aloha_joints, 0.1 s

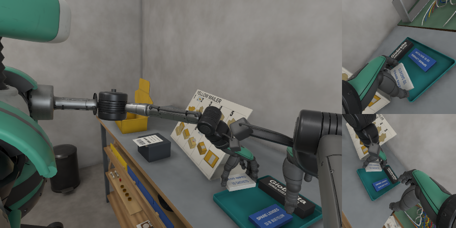R joints 74 86 -51 112 91 -51 1, 549 -330 979, 21 7 -97, 88 41 22, 73, tips 15 3 125, 21 91 126, 4 92 125, -12 92 121, -28 94 108. L joints 95 -4 -84 60 52 -65 50, 629 -160 864, 2 -1 -100, -94 33 -2, 84, tips 15 2 125, 21 -98 126, 4 -98 125, -12 -97 122, -27 -91 108. Torso joints 174. Base. Camera 164 -464 1224, 54 79 -29, 83 -55 4
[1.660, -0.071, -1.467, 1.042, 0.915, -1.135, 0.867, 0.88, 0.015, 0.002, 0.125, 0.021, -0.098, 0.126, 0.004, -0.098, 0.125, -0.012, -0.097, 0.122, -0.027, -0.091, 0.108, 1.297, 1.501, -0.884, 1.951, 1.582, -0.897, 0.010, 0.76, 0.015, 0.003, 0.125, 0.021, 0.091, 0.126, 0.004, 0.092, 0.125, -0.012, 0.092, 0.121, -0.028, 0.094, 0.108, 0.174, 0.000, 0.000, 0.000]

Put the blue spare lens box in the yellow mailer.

[1.695, 0.078, -1.462, 1.285, 0.955, -1.194, 0.888, 0.73, 0.015, -0.016, 0.126, 0.021, -0.089, 0.127, 0.004, -0.094, 0.125, -0.013, -0.094, 0.122, -0.027, -0.095, 0.107, 1.302, 1.404, -0.880, 1.833, 1.672, -0.965, -0.214, 0.69, 0.016, 0.013, 0.124, 0.021, 0.087, 0.126, 0.004, 0.090, 0.125, -0.012, 0.092, 0.121, -0.028, 0.093, 0.108, 0.175, 0.000, 0.000, 0.000]
